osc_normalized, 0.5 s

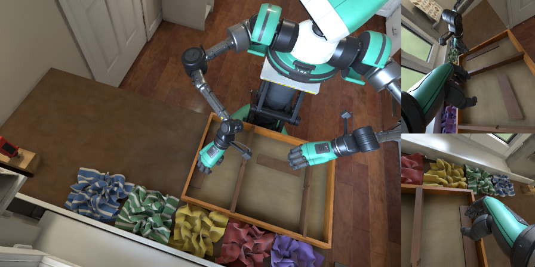R 583 -228 852, -9 15 -98, 81 -56 -16, 30, tips 15 24 124, 21 69 125, 4 70 126, -12 70 122, -27 72 109. L 499 60 979, 0 0 -100, -29 96 0, 49, tips 15 -15 124, 21 -79 125, 4 -79 125, -12 -80 122, -28 -82 109. Base. Camera 943 -235 1764, -47 -8 -88, -30 95 7

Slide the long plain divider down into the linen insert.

[0.118, -0.116, -0.051, -0.270, -0.283, 0.215, 0.37, 0.000, 0.000, 0.000, 0.000, 0.000, 0.000, 0.000, 0.000, 0.000, 0.000, 0.000, 0.000, 0.000, 0.000, 0.000, -0.021, 0.105, 0.016, -0.004, -0.003, 0.089, -0.03, 0.000, 0.000, 0.000, 0.000, 0.000, 0.000, 0.000, 0.000, 0.000, 0.000, 0.000, 0.000, 0.000, 0.000, 0.000, 0.000, 0.000, 0.000]
